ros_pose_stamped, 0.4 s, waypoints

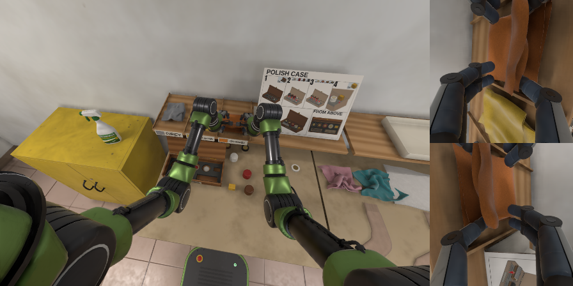R 724 -47 1171, 72 34 -60, 64 0 77, 20, tips 0 -19 145, 12 18 146, -12 18 146. L 725 47 1171, 73 -34 -60, -64 0 -77, 20, tips 0 19 145, 12 -18 146, -12 -18 146. Base. Camera 109 11 1811, 59 9 -80, 14 -99 0
right_pose: {position: {x: 0.7240, y: -0.0467, z: 1.1707}, orientation: {x: 0.578, y: 0.683, z: 0.407, w: 0.185}}
right_gripper: {position: 0.0202}
right_thumb: {thumb_x: 0.0000, thumb_y: -0.0192, thumb_z: 0.1454}
right_index: {index_x: 0.0115, index_y: 0.0180, index_z: 0.1464}
right_middle: {middle_x: -0.0115, middle_y: 0.0181, middle_z: 0.1463}
left_pose: {position: {x: 0.7245, y: 0.0467, z: 1.1708}, orientation: {x: -0.579, y: 0.681, z: -0.406, w: 0.187}}
left_gripper: {position: 0.0203}
left_thumb: {thumb_x: 0.0000, thumb_y: 0.0192, thumb_z: 0.1453}
left_index: {index_x: 0.0115, index_y: -0.0182, index_z: 0.1462}
left_middle: {middle_x: -0.0115, middle_y: -0.0181, middle_z: 0.1464}
base: {forward: 0.0000, left: 0.0000, turn_left: 0.000}

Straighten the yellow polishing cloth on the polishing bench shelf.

right_pose: {position: {x: 0.6901, y: -0.0555, z: 1.1760}, orientation: {x: 0.574, y: 0.680, z: 0.415, w: 0.192}}
right_gripper: {position: 0.0201}
right_thumb: {thumb_x: 0.0000, thumb_y: -0.0196, thumb_z: 0.1453}
right_index: {index_x: 0.0115, index_y: 0.0190, index_z: 0.1463}
right_middle: {middle_x: -0.0115, middle_y: 0.0181, middle_z: 0.1465}
left_pose: {position: {x: 0.6918, y: 0.0557, z: 1.1760}, orientation: {x: -0.572, y: 0.681, z: -0.416, w: 0.192}}
left_thumb: {thumb_x: 0.0000, thumb_y: 0.0189, thumb_z: 0.1454}
left_index: {index_x: 0.0115, index_y: -0.0182, index_z: 0.1464}
left_middle: {middle_x: -0.0115, middle_y: -0.0190, middle_z: 0.1463}
